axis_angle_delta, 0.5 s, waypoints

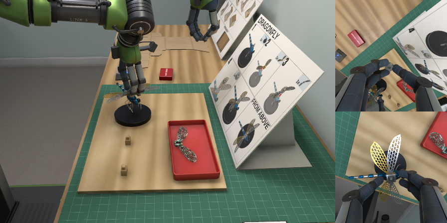R 494 -38 108, 0 -4 -100, 50 -87 3, 32, tips 0 -25 145, 12 24 147, -12 24 147. L 715 104 210, 0 0 -100, 73 -69 0, 5, tips 0 11 144, 12 -13 145, -12 -9 145. Base. Camera 569 -835 544, 3 84 -54, 100 -4 0

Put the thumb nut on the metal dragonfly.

right position: 0.0 -1.5 2.7; rotation: 0.06 -0.09 -0.99 4.1; gripper: 3.3; thumb: 0.0 0.0 0.0; index: 0.0 0.0 0.0; middle: 0.0 0.1 0.0
left position: 0.0 -0.1 0.0; gripper: 0.0; thumb: 0.0 -1.5 -0.7; index: 0.0 1.7 -0.8; middle: 0.0 0.9 -0.4
base: 0.0 0.0 0.0
